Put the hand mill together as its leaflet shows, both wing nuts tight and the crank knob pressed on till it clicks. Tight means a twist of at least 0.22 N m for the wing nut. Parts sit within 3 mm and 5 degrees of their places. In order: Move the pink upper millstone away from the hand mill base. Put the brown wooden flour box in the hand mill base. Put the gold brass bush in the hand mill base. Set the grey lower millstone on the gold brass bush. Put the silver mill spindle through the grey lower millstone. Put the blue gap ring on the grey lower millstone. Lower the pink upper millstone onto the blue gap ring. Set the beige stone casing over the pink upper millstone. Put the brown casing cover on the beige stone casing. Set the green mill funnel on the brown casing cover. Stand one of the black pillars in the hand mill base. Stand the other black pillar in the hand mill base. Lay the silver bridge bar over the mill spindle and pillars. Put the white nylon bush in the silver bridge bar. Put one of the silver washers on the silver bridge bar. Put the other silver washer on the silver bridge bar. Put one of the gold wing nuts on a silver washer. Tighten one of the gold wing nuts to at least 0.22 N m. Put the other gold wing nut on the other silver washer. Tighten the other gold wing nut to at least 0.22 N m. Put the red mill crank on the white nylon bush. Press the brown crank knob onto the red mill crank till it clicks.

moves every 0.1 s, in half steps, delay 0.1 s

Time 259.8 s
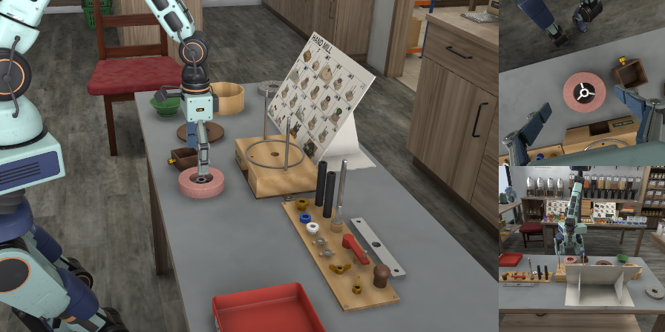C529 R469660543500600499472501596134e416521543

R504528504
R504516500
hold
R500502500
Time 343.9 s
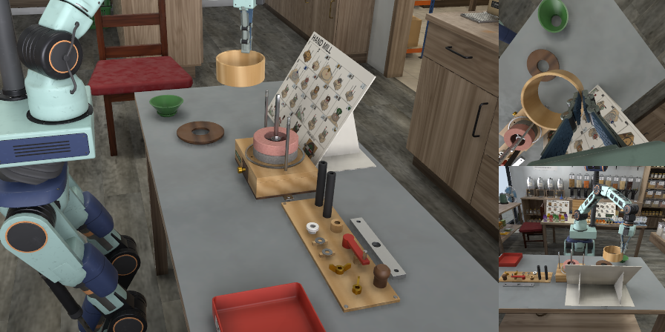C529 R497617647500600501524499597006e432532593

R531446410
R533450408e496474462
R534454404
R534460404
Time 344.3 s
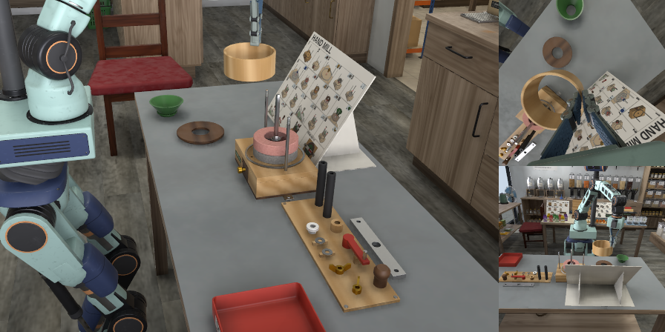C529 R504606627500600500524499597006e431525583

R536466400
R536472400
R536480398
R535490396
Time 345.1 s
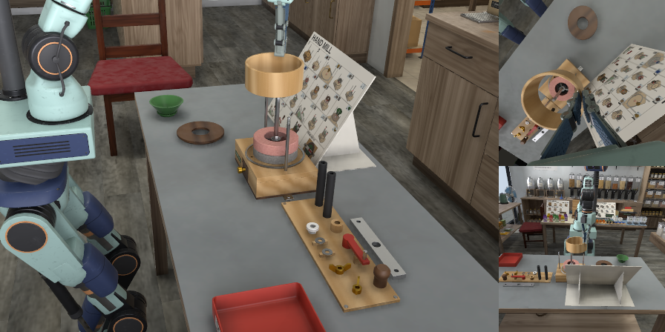C529 R519601583500600500524500597006e435520567

R511568471
R503578490
R500590498
R500598498
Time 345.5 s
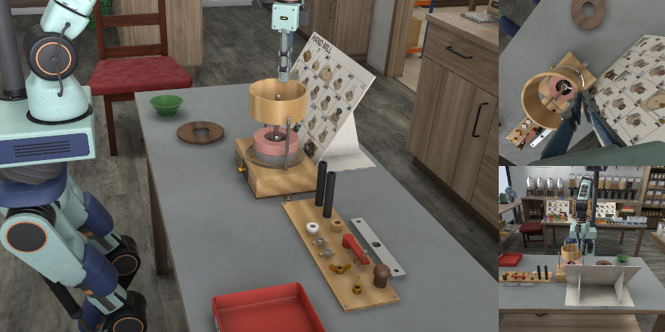C529 R521617578500600500524500597006e439522565

R500596498
R500586500
R500564500
R498544500
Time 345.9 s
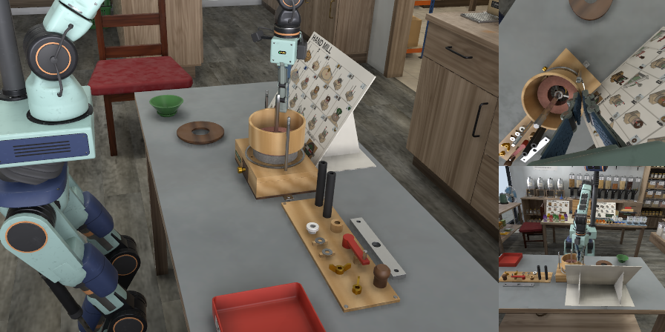C529 R521637578500600500524500597006e445527568

R498522500
R498512500
hold
hold
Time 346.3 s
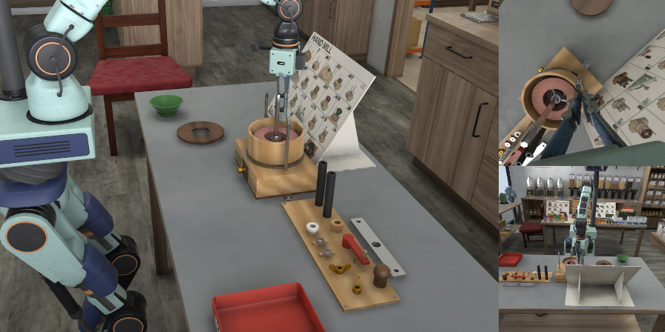C529 R521642578500600500524500597006e447529568

hold
R500498500498500500500
R500502500494500501500
R498506500490500503500
R498506502492500503500
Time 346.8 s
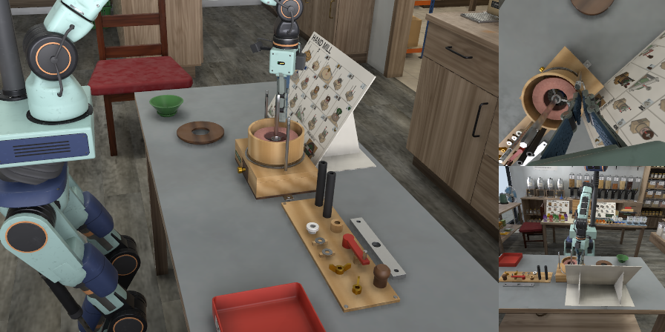C529 R521643578500600497524503597006e447530569

R500504502496500500500
R500504498
R500504498
R500504500
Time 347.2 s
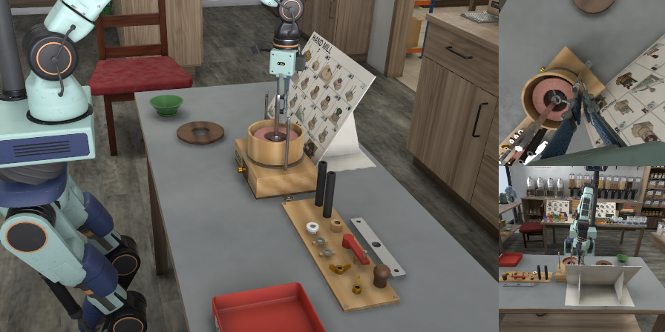C529 R521644578499600495524505597006e448531571

hold
R500502500
R500504500
R500504500
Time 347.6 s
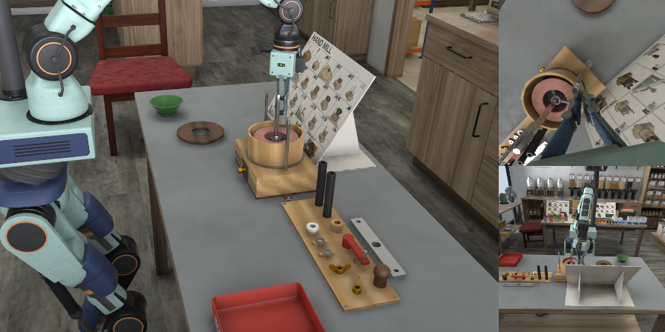C529 R521645578499600495524505597006e448532571

R500502502
hold
hold
R500502500500500500515
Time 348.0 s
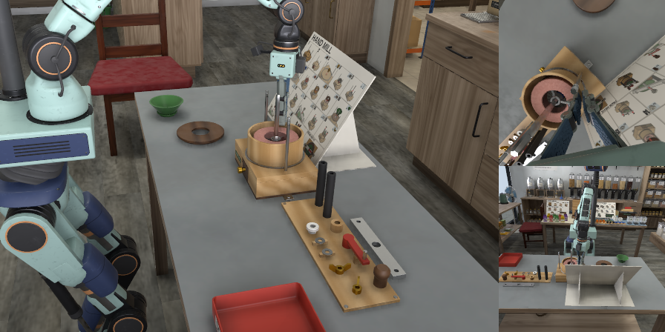C529 R521645578499600494524506597006e448532571

R500502500500500500509
hold
hold
R500488500
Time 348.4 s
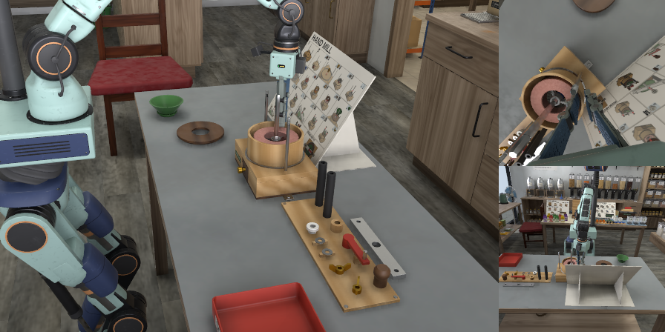C529 R521645578499600494524506597015e448532571

R500468500
R500442500
R498422498
R490412503
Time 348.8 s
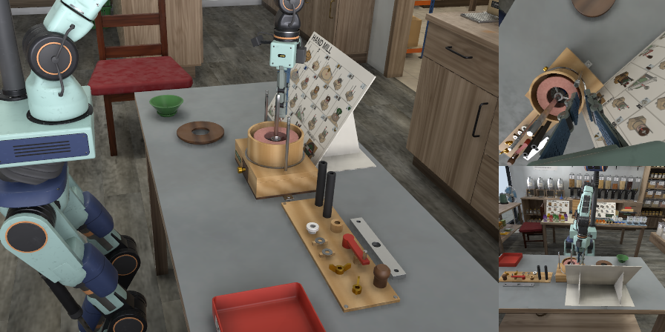C529 R521636578499600494524506597015e446530571

R477414512502500500500
R458428522502500500540
R435450529500500500540
R417478537500500500540
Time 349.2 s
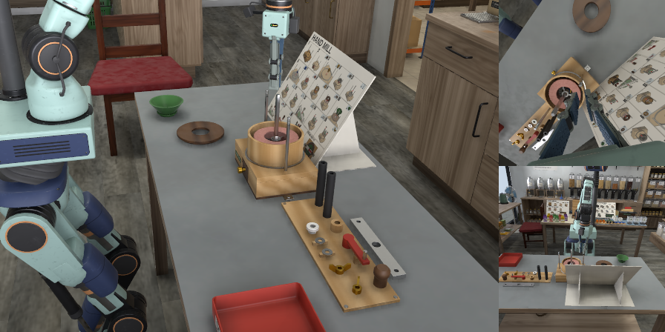C529 R514619581500600496524504597020e437521568

R408504540502500502533
R406528542502500502500
R412544539
R414556539502500502500
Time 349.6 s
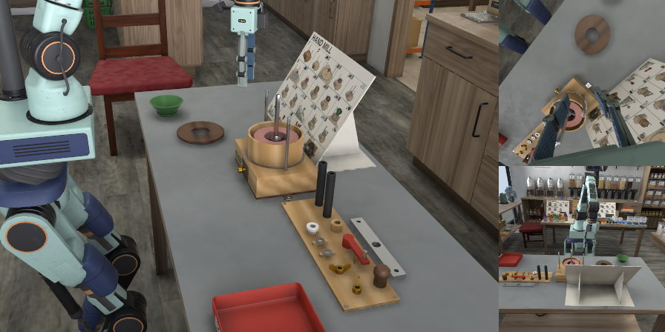C529 R495622590500600497524503597058e423514567

R418564539
R422572538502500500500
R425574536502500500500
R427578534
